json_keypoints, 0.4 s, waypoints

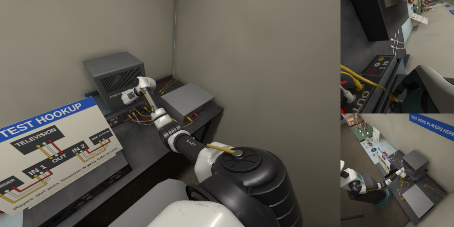R 684 -191 163, 66 2 -75, -3 100 0, 0, tips 14 36 124, 17 57 126, 7 45 63, -10 42 56, -21 41 51. Base. Head -38 45. Camera 69 -54 668, 53 -43 -73, -62 -79 2
{"arm": {"points": [605.1, -193.5, 253.8, 684.3, -201.5, 163.5, 683.7, -181.5, 163.4], "thumb": [14.3, 36.1, 124.4], "index": [16.7, 57.3, 126.2], "middle": [6.8, 44.9, 63.0], "ring": [-9.7, 42.2, 56.2], "little": [-21.5, 41.4, 51.1]}, "base": [0.0, 0.0, 0.000], "head": [-0.667, 0.790]}

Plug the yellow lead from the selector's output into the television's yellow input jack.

{"arm": {"points": [611.0, -192.9, 252.1, 690.2, -200.9, 161.8, 689.6, -180.9, 161.8], "thumb": [16.6, 51.0, 119.6], "index": [18.8, 42.8, 120.1], "middle": [6.8, 45.0, 63.1], "ring": [-10.2, 41.7, 56.5], "little": [-20.9, 40.9, 51.4]}}
